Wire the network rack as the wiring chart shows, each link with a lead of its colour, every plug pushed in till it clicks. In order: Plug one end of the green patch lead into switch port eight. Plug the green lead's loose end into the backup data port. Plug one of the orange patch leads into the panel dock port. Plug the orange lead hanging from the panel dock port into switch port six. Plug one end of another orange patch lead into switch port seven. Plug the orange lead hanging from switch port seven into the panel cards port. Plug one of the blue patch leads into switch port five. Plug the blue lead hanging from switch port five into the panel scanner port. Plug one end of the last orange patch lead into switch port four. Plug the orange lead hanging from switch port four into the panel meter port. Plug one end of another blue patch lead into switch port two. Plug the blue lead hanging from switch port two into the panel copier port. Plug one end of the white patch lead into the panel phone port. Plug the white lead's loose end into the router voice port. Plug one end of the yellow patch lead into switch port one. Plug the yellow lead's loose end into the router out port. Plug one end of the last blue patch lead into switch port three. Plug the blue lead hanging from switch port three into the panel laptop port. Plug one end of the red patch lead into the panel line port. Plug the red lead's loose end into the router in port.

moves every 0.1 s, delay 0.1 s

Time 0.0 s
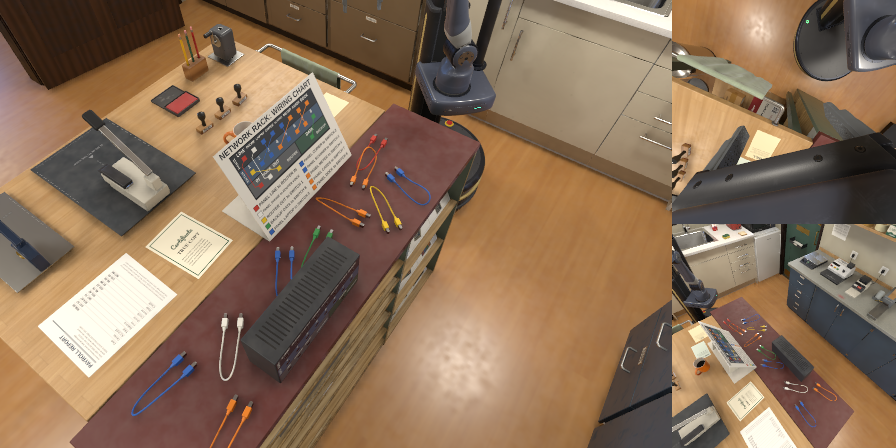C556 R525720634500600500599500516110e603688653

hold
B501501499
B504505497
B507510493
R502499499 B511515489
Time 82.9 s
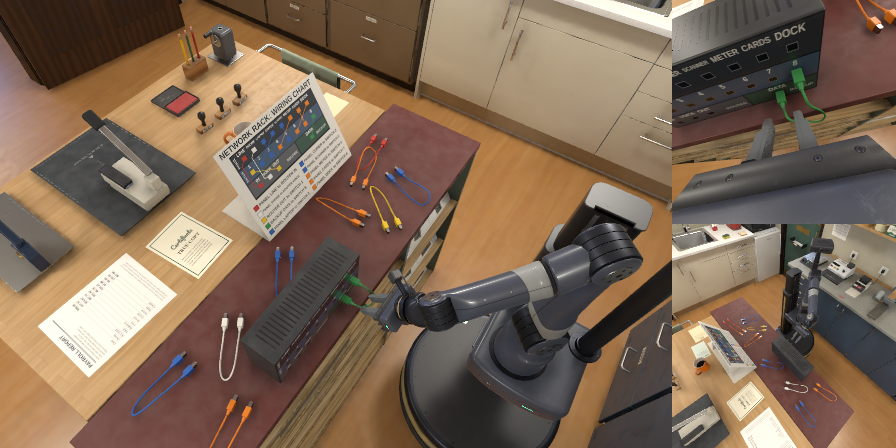C556 R523763373442571540556500583030e632684362

hold
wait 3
R499500500
hold
hold
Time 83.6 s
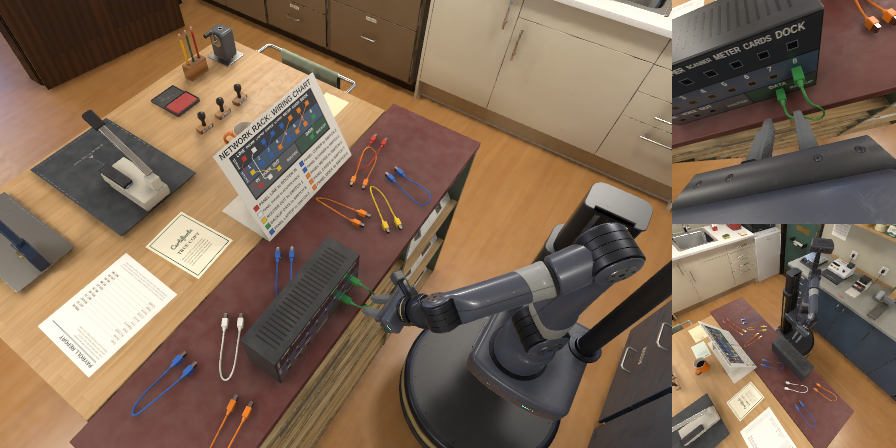C556 R524763372442571540556500583030e633684362

hold
R500498500
R500494500e499494500
R500487500e499487500
R500482501e499481500
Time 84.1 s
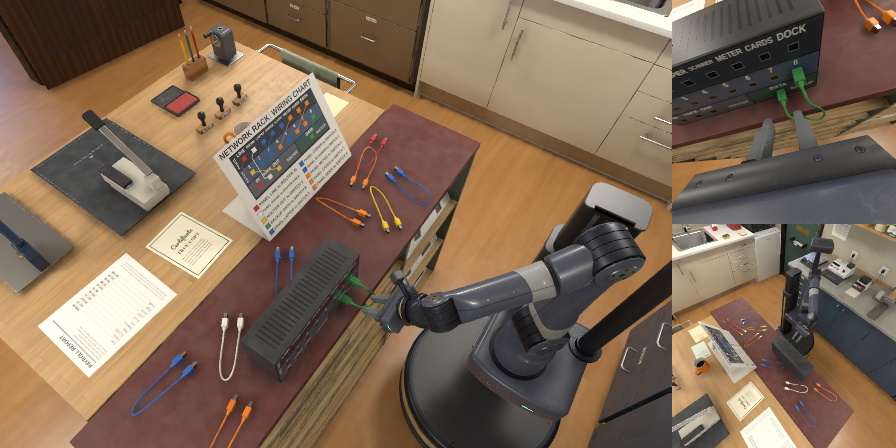C556 R524762372442571540556500583030e633684362

R500477501e500479500
R500472500e502478500
R500474500e501479500
R500478500e500479500
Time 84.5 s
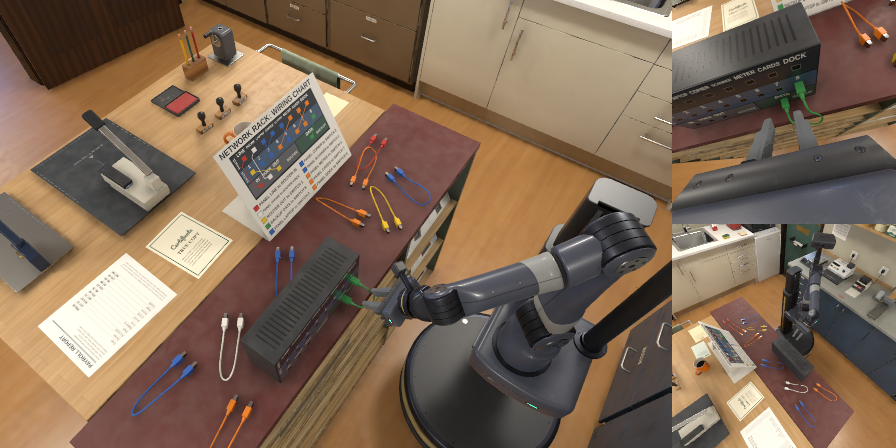C556 R524752372442571540557500582030e633675362

R500480500e499479500
R500479500e499478500
R500479500e500479500
R500478500e500479500
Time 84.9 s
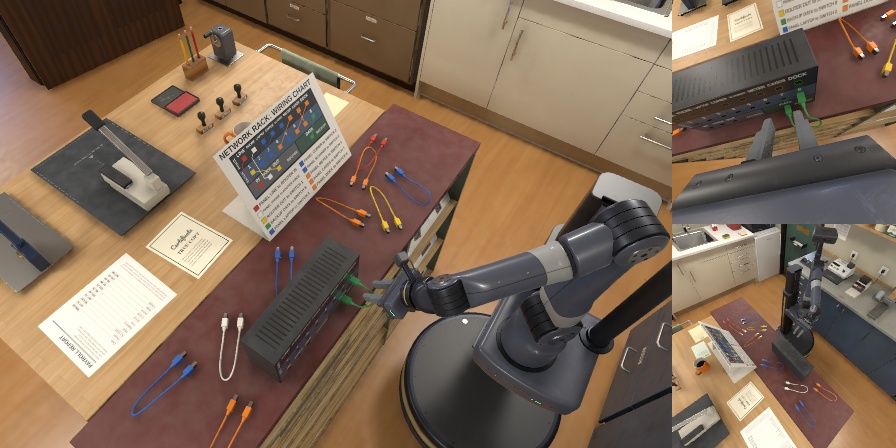C556 R524742372442571540556500583030e633666362

R500479500e499479500
R500479500e499479500
R500479500e499479500
R500478500e500479500
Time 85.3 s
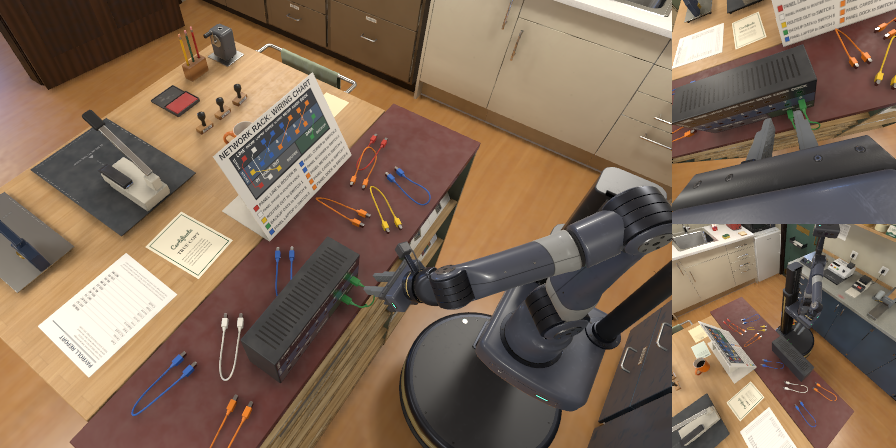C556 R524733372442571540556500583030e633656362

R500480500e499479500
R500485500e497479499
R500491500e496484499
R500496500
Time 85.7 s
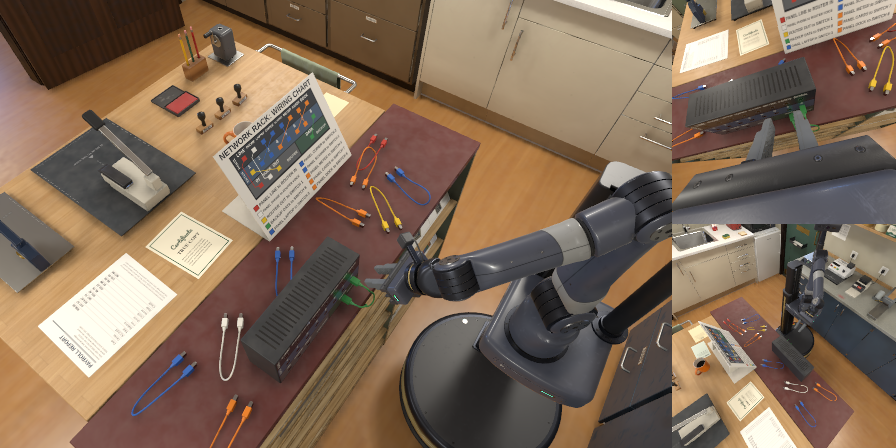C556 R524725372442571540556500583030e633647362

hold
hold
hold
hold
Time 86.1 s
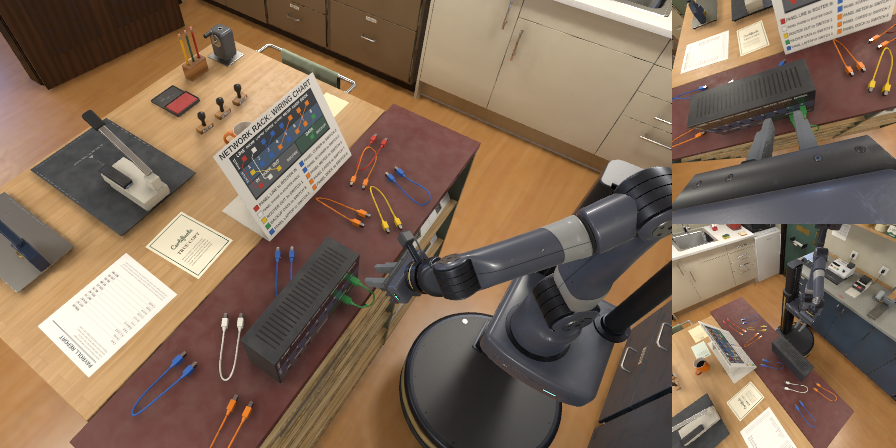C556 R524724372442571540556500583030e632645362

B498499500
B490496500
B476492500
B462487500
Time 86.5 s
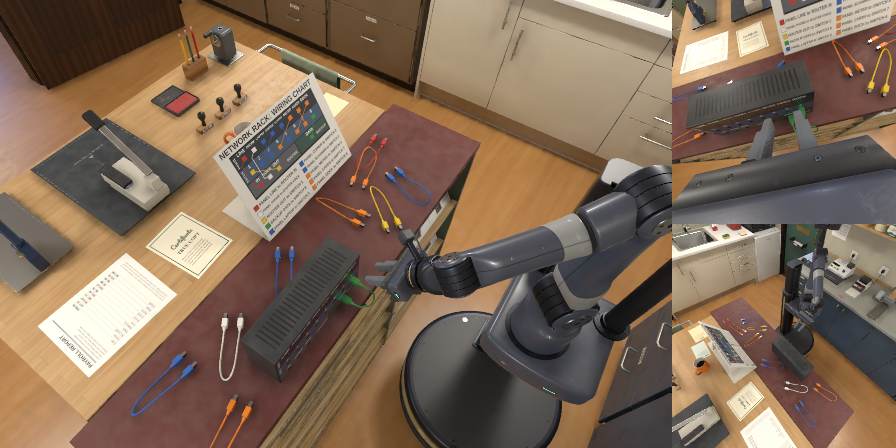C556 R524724374442571540557500583030e633645364

B452483501
B447481501
B448482500
B454484500
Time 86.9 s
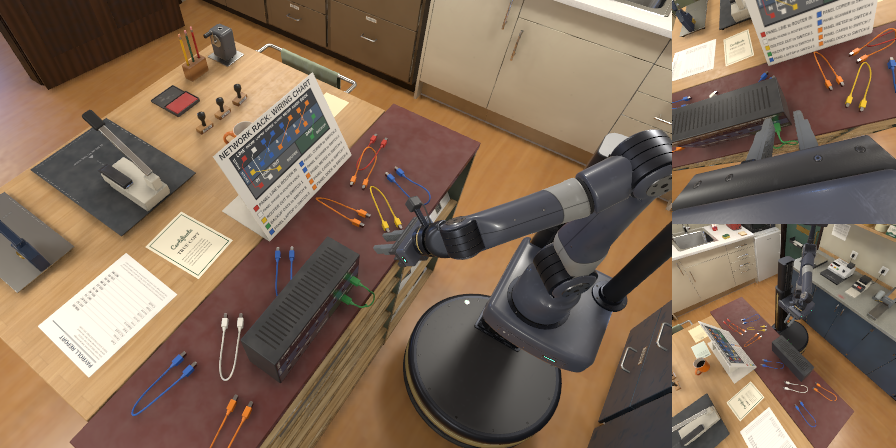C556 R530724396442571540556500583030e638645383

B464488501
B477492501
hold
hold
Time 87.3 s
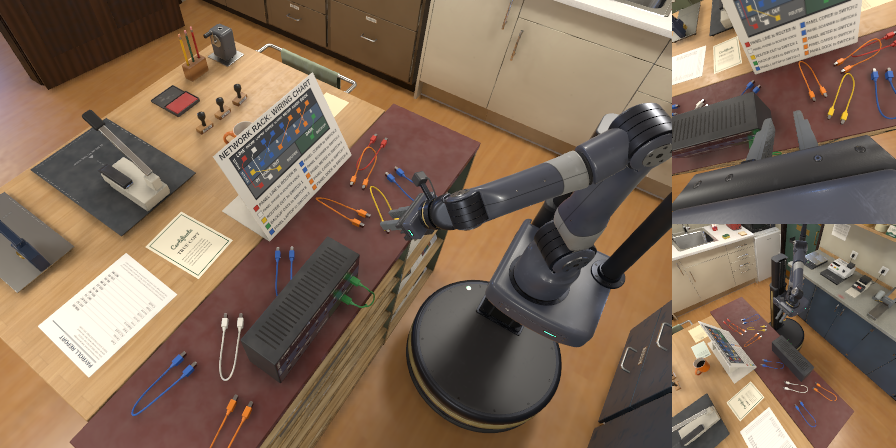C556 R534724410441571539556500583030e643645400

hold
hold
hold
hold
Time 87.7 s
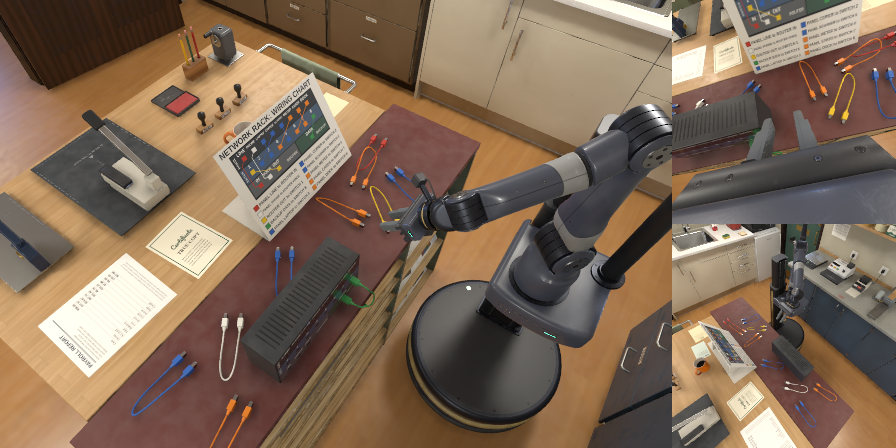C556 R534724409442571540556500583030e643645400

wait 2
R498499500500499501500
R493497501501498502500
R486494501502496503500
R479492501503493505500
